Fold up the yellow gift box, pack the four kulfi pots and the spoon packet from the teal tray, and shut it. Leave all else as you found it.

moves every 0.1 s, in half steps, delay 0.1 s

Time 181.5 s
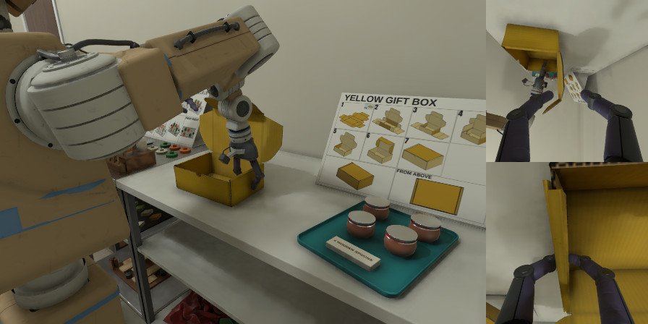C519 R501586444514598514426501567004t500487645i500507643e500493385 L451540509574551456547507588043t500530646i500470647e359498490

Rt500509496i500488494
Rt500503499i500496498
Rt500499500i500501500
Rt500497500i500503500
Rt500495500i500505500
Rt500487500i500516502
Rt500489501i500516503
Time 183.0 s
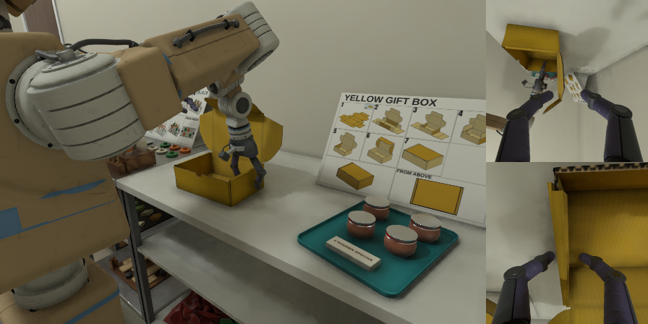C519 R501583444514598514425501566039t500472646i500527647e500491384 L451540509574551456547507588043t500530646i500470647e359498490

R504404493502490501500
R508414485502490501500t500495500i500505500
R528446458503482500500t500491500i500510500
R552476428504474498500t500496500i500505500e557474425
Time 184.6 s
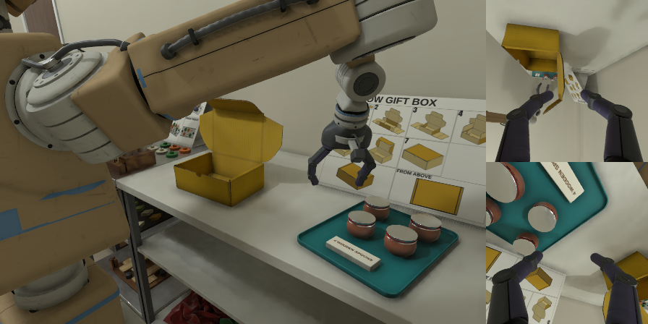C519 R550564395501595533400499506077t500453646i500546647e527489322 L451540509574551456547507588043t500530646i500470647e359498490

R542550465501488498500e510538498
R513550488e509534505
R500532497500498497500
hold
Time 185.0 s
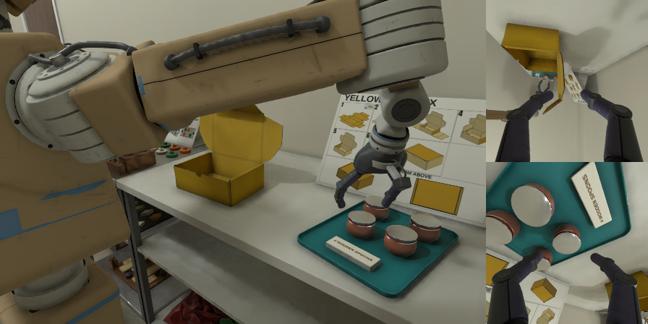C519 R560574387498594534400500496077t500452646i500546647e529496319 L451540509574551457547507588043t500530646i500470647e359498490

hold
hold
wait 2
R496496502
R496494505
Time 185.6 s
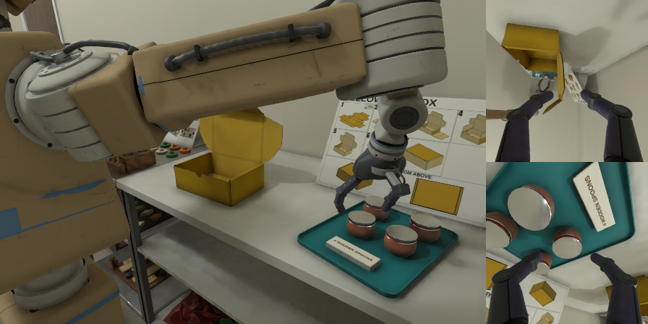C519 R560576387499594534400501496077t500452646i500546647e529497319 L451540509574551456547507588043t500530646i500470647e359498490

hold
hold
hold
R496520502
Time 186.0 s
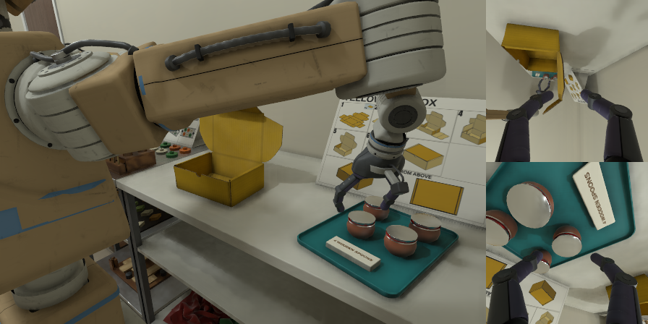C519 R560575387499594534400501496077t500452646i500546647e529497320 L451540509574551456547507588043t500530646i500470647e359498490

R496540505
R497546503
R497538500
R497522497
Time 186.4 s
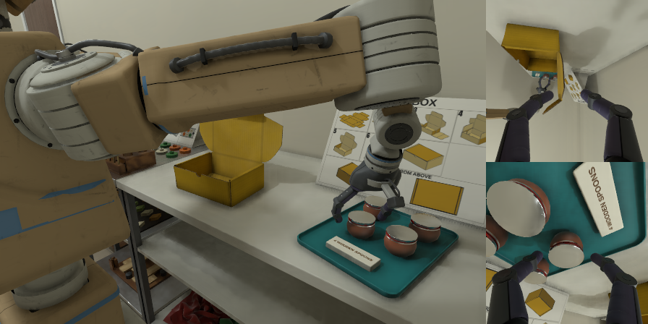C519 R560584388499594534400500496077t500452646i500546647e530500321 L451540509574551456547507588043t500530646i500470647e359498490

R497506497
hold
R497496500t500506500i500495500
Rt500512500i500488500
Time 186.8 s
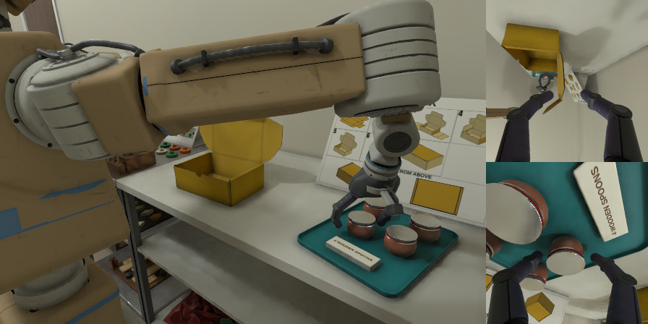C519 R560586388499594534400501496077t500453646i500546647e530502321 L451540509574551456547506588043t500530646i500470647e359498490

hold
Rt500511500i500488500
Rt500504499i500494499
Rt500513496i500481495
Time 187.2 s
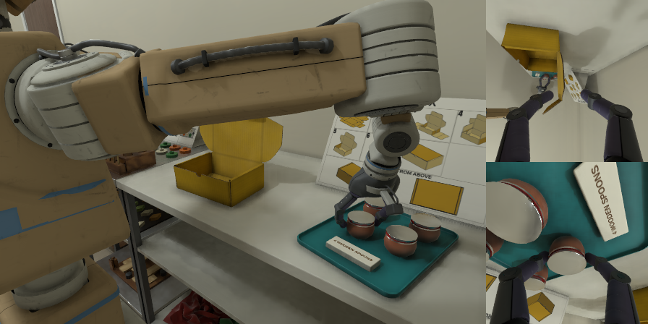C519 R560586388499594534400501496053t500465647i500534647e530502321 L451540509574551456547507588043t500530646i500470647e359498490

Rt500525492i500464487
Rt500532488i500456480
R497492497t500530489i500457481
R497472497t500533488i500454479
R494448500i500455480
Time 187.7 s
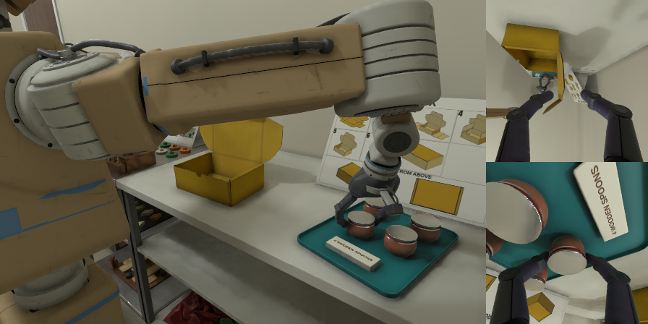C519 R560586388499594534400501496048t500467645i500532646e530502321 L451540509574551456547507588043t500530646i500470647e359498490

R482422511t500532489
R472408520
R466424524t500531489i500456481
R466448526
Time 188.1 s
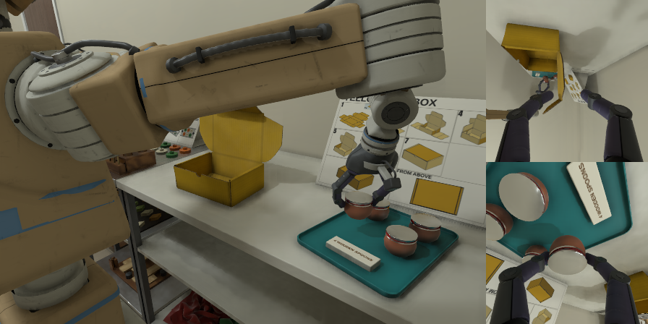C519 R557572390499594534400501496048t500468645i500532646e529496320 L451540509574551456547506588043t500530646i500470647e359498490

R478474516
Rt500530490i500457482
R496496499
hold
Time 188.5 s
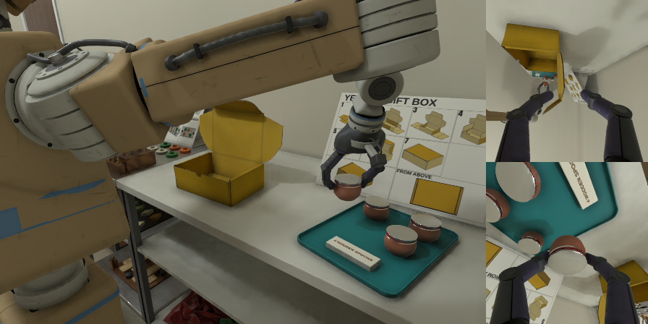C519 R553565394499594534400501496048t500468645i500532646e528493321 L451540509574551456547507588043t500530646i500470647e359498490

R494496500
R484496512
R468494525e499490523
R445492545500502500500e498486533
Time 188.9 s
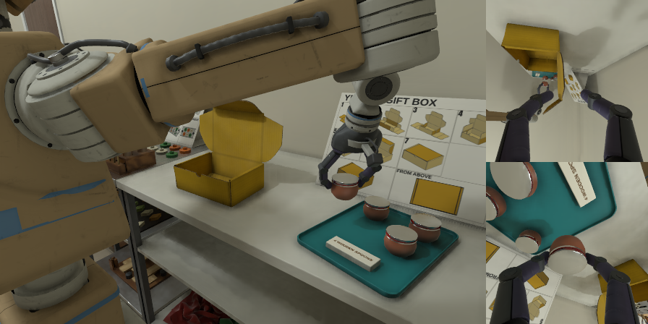C519 R551565396499594534400501496048t500468645i500532646e529493322 L451540509574551456547506588043t500530646i500470647e359498490

R426488560
R417488568
R414486571
R413486570500502500500
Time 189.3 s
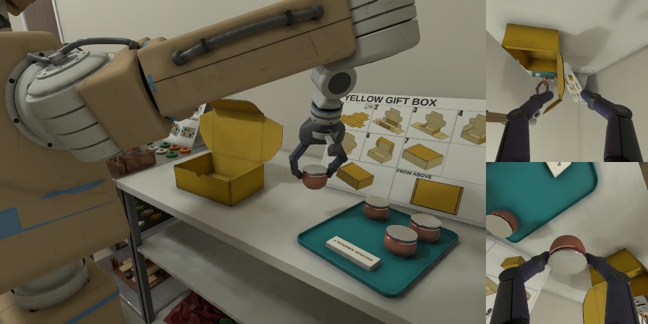C519 R536564408500594534400501497048t500468645i500532646e528490329 L451540509574551456547507588043t500530646i500470647e359498490

R413486570
R414488568e478486579
R417490571e473484580
R418492572e467488583
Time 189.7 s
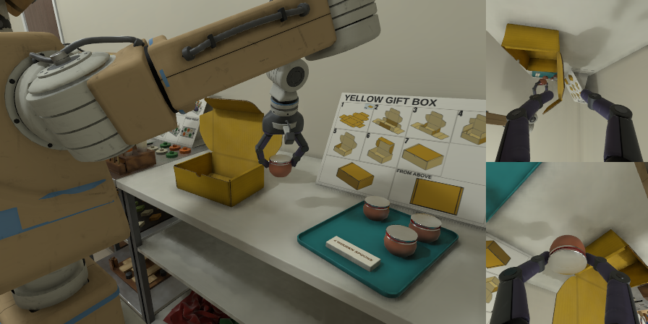C519 R518562423500594533400501498048t500468645i500532646e525487344 L451540509574551456547507588043t500530646i500470647e359498490

R418496572t500529491i500458483e461494588
R420498574502502501500
R420496576
R419494578
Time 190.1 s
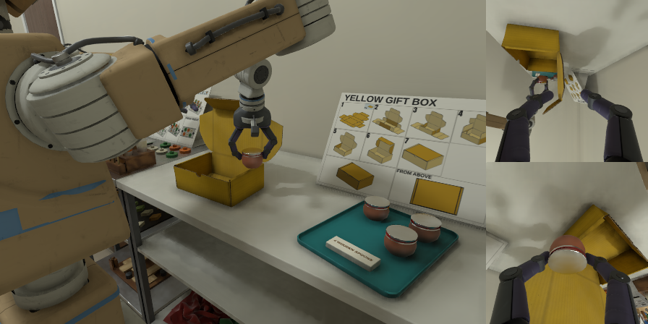C519 R501562440500594533400501499048t500468645i500532646e517485362 L451540509574551456547507588043t500530646i500470647e359498490

R419494578
R418496579t500528491i500459484
R423500576
R431510573
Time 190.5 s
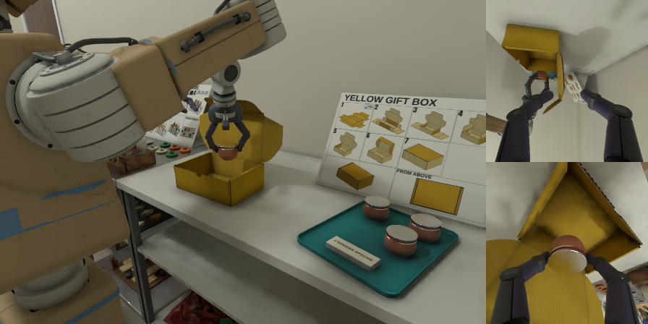C519 R484561457500594533400500499048t500468645i500532646e503486380 L451540509574551456547507588043t500530646i500470647e359498490

R448524566
R479548548
R506568529t500527491i500460484
R515578513
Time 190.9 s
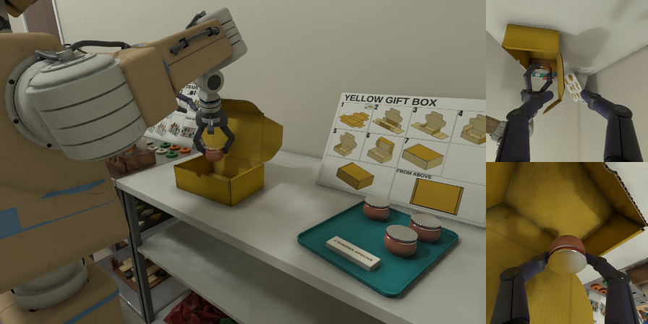C519 R475569469500594533400500499048t500468645i500532646e487492392 L451540509574551456547507588043t500530646i500470647e359498490

R509576502501502498500
R501560496
R500536494
R502518494
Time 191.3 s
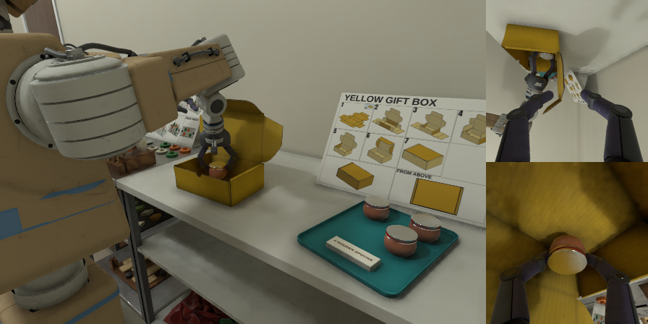C519 R476584471500594533400501500048t500468645i500532646e485502395 L451540509574551456547507588043t500530646i500470647e359498490

hold
R502498494
hold
Rt500521494i500469490
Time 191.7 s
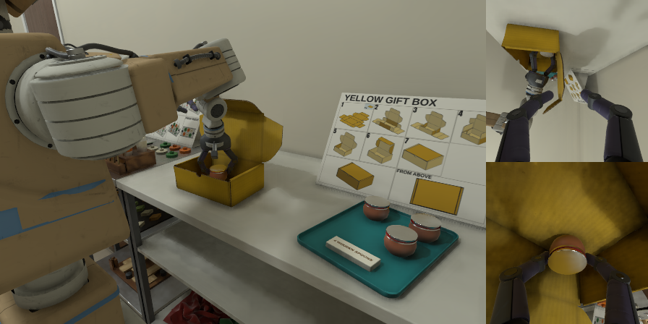C519 R477585471501594534400501500048t500468645i500532646e486504395 L451540509574551456547507588043t500530646i500470647e359498490

Rt500507499i500489498
Rt500499500i500501500
Rt500497500i500503500
Rt500496500i500504500
Rt500493500i500506500
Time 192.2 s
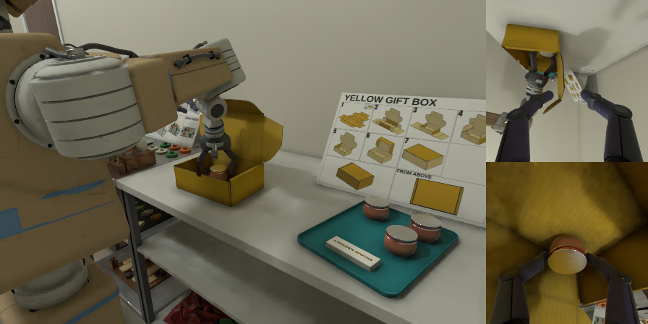C519 R477585471501594534400501500053t500465646i500535646e486504395 L451540509574551456547507588043t500530646i500470647e359498490

hold
Rt500497500i500503500
R500496494
R501482496e493484502
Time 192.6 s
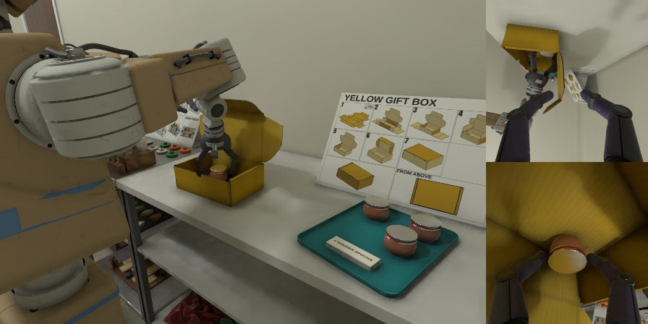C519 R477585471501594534400501500064t500459646i500540646e486504395 L451540509574551456547507588043t500530646i500470647e359498490

R502462494e496476499
R501436493e495464496
R501418490
R497408479
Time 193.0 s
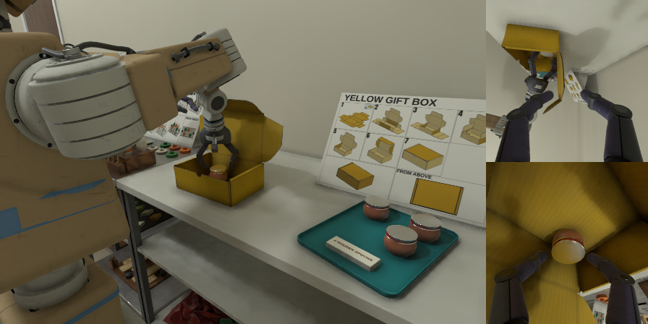C519 R477578471501594534400501500064t500459646i500540646e486498394 L451540509574551456547507588043t500530646i500470647e359498490

R497418460t500498500i500502500
R527444439500502500500
R561474421500504500500t500497500i500503500
R578494414499504502500
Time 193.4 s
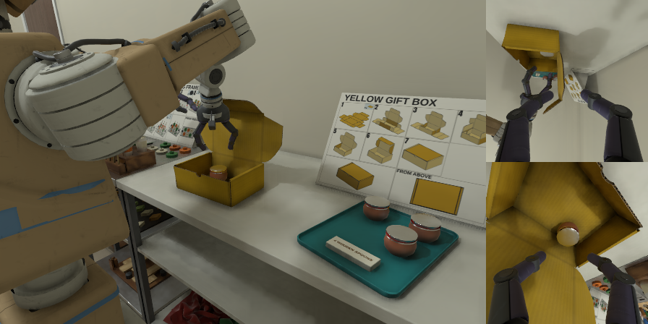C519 R479562464501594534400501500067t500458646i500541646e493487387 L451540509574551456547507588043t500530646i500470647e359498490

R580500411499506502500t500498500i500503500e579492428
R578502414497506500500
R581502414497506500500t500497500i500503500
R583504414499506502500t500498500
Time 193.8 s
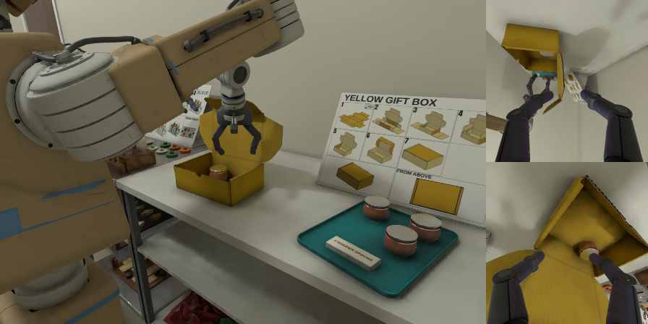C519 R495562447503594534400501504072t500455646i500544646e510485372 L451540509574551456547507588043t500530646i500470647e359498490

R582506418500504500500t500498500i500502500
R588504423500506500500
R595502431497508500500
R602500441497510500500
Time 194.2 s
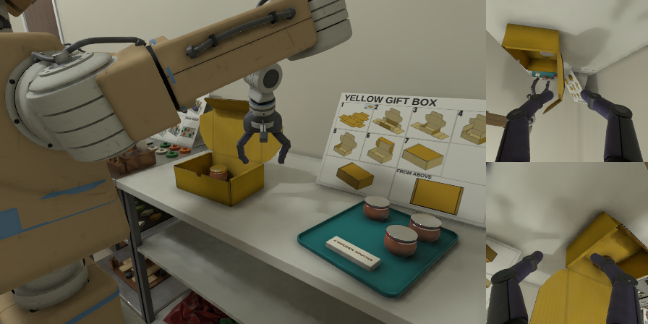C519 R513563430504594534400501508076t500453646i500546646e522487354 L451540509574551456547507588043t500530646i500470647e359498490

R603498452500510500500e514504457
R605498456500512500500
R605500459498512499500
R605502462498512499500
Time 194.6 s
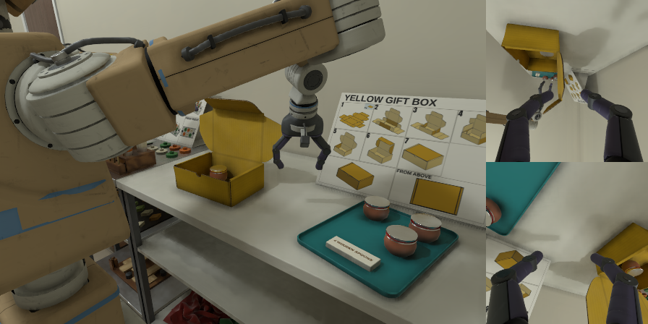C519 R535563420505594533401500515077t500453646i500546646e526489342 L451540509574551456547507588043t500530646i500470647e359498490

R604502463501512498500
R605500462501512498500
R609504460500512497500
R600516465500512497500
